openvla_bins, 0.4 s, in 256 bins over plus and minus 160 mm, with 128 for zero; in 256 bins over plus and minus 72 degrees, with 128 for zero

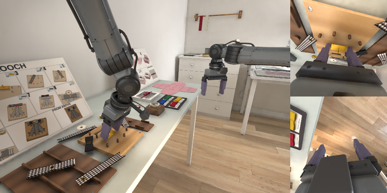R 356 -23 839, 1 94 34, 98 -7 16, 94. L -123 123 567, -35 80 50, -47 31 -83, 54. Base. Camera 344, -1 -94 -34

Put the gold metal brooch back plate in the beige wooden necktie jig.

128 128 128 128 128 128 255 126 129 129 123 130 121 126 128 128 128
